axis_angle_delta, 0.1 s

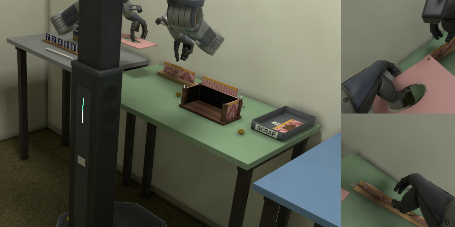R 530 163 122, 0 0 -100, 100 0 0, 22, tips 15 28 124, 24 65 125, 6 65 125, -10 40 66, -21 39 59. L 450 383 173, 0 -1 -100, -100 0 0, 42, tips 15 -17 124, 24 -74 125, 6 -74 125, -10 -43 56, -22 -42 51. Base. Camera -1158 -1254 764, 70 60 -39, 68 -73 10

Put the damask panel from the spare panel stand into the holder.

right position: 0.1 0.0 -2.1; gripper: 2.2; thumb: 0.0 0.0 0.0; index: 0.0 -0.1 0.0; middle: 0.0 0.0 0.0; ring: 0.0 0.1 -0.1; little: 0.0 0.0 -0.1
left position: 0.0 0.0 0.0; rotation: -0.11 0.99 -0.05 0.1; gripper: 2.6; thumb: 0.1 -1.2 -0.2; index: 0.0 0.6 -0.1; middle: 0.0 0.6 -0.2; ring: 0.0 0.0 0.0; little: 0.1 0.1 0.0
base: 0.0 0.0 0.0
